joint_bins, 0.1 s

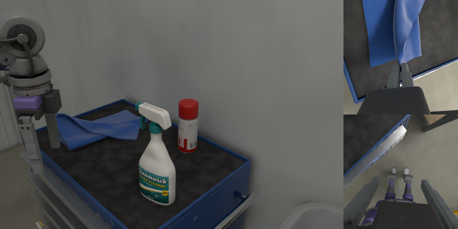R joints -27 14 57 -4 83 27, 413 25 235, 0 0 -100, 0 -100 0, 80. L joints 65 -5 96 35 90 -24, 246 467 102, 39 -25 -88, 57 -69 45, 3. Torso joints 278. Camera 660 -480 581, 0 89 -45, 100 0 0

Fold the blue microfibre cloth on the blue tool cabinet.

128 128 128 128 128 128 255 135 136 142 135 136 125 4 128
